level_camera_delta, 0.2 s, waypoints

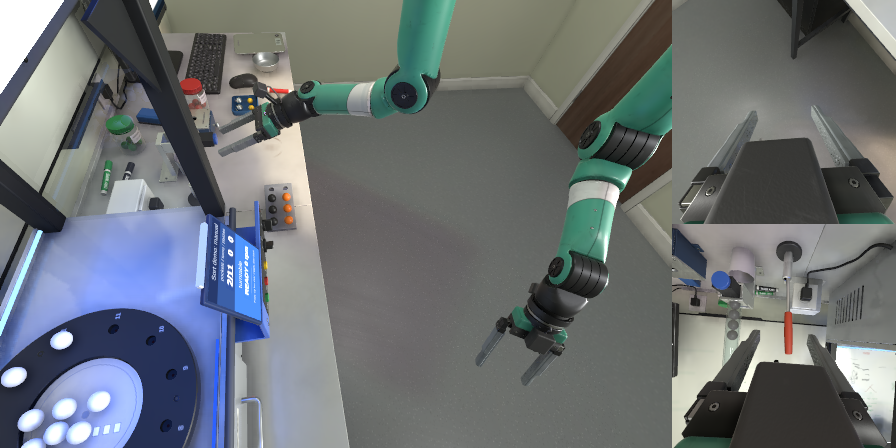R -238 545 598, -89 42 -16, 17 0 -98, 70. L 379 653 103, -18 88 -45, -93 0 37, 80. Base. Camera 760, 6 83 55, 100 -7 0

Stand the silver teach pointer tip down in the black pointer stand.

done
